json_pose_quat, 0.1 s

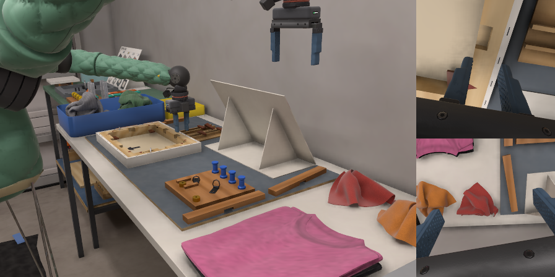R 703 -457 410, 0 0 -100, 0 100 0, 110. L 808 186 81, -1 0 -100, 99 -17 -1, 32. Base. Camera -106 -1094 530, 60 74 -30, 76 -64 -4
{"right": {"position": [0.703, -0.457, 0.410], "rotation": [0.001, 0.000, -1.000, -0.001], "gripper": 0.110}, "left": {"position": [0.808, 0.186, 0.081], "rotation": [0.001, -0.764, -0.645, 0.004], "gripper": 0.032}, "base": [0.000, 0.000, 0.000]}

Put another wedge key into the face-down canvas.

{"right": {"position": [0.704, -0.458, 0.409]}, "left": {"position": [0.864, 0.202, 0.081], "rotation": [-0.001, -0.769, -0.640, 0.003]}}
